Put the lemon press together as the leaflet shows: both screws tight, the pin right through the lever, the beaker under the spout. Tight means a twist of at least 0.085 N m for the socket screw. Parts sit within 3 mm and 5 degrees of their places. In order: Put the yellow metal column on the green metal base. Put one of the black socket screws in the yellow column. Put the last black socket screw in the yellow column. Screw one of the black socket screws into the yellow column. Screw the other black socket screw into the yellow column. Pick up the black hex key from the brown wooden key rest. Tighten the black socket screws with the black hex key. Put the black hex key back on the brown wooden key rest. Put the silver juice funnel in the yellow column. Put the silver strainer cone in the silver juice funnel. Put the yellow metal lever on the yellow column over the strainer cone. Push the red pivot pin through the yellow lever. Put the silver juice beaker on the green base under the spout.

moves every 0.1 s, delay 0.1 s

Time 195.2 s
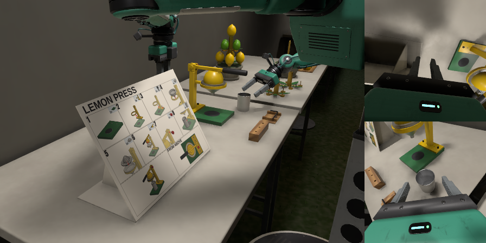C522 R575604588422553468462500592088e708551607 L485571514500600500548500588028e477498423

R490524495
R493517496
R495512497
R498506499500500500500
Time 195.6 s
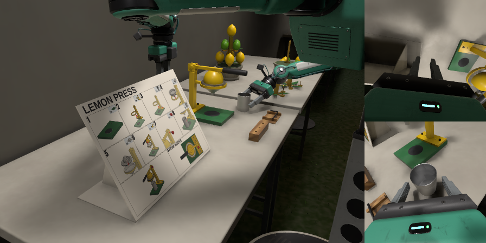C522 R570616586422553468462500592088e702559603 L485571514500600500548500588028e477498423

hold
R501499500
R501499500500500500460
R501499500500500500460
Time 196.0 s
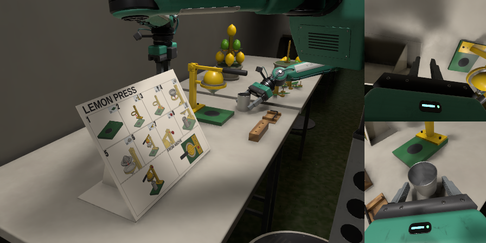C522 R570617586422553467462500592088e702560603 L485571514500600500548500588028e477498423

R501499500500500500460
R500499499500500500480
hold
hold
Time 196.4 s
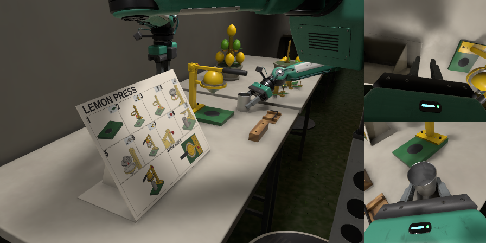C522 R569617586422553467462500592056e702560603 L485571514500600500548500588028e477498423

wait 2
R502489500
R501479499
R498480495500498500500
R492487491500495500500
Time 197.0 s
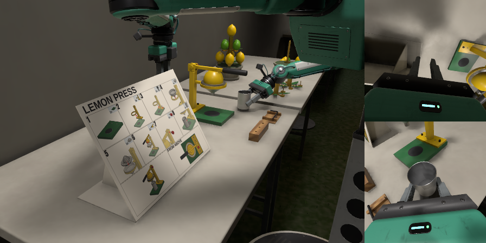C522 R570613586422553468462500592056e702558605 L485571514500600500548500588028e477498423

R480491484500491500500
R470493478501489500500
R467496478501492500500
R469499481
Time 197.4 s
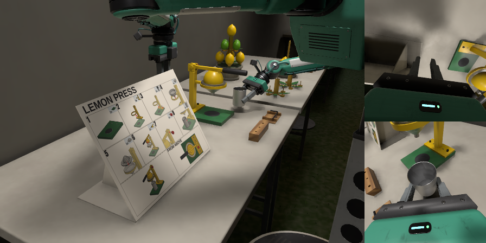C522 R561608579426553459451500587056e693561606 L485571514500600500548500588028e477498423

R473500483500499500500
R476501484
R476501485
R476501485
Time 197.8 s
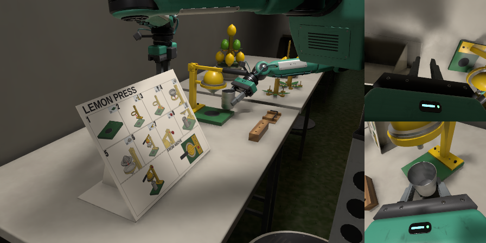C522 R549609572428554456448500585056e680567604 L485571514500600500548500588028e477498423

R476502484
R477502484
R479501486
R484500489
